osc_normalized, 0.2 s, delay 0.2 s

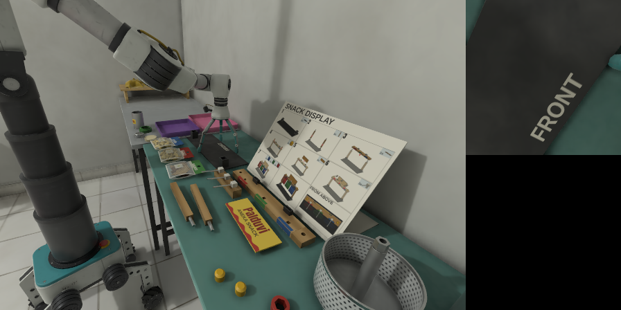R 630 -189 9, -1 0 -100, 98 -22 -1, 175, tips 0 -106 196, 78 44 198, -77 43 198. Base. Camera 29 -911 441, 62 65 -45, 74 -67 4

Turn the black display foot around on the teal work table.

[-0.027, 0.011, -0.004, 0.000, 0.000, 0.000, -0.84, 0.000, 0.000, 0.000, 0.000, 0.000, 0.000, 0.005, -0.007, 0.003, 0.000, 0.000, 0.000]
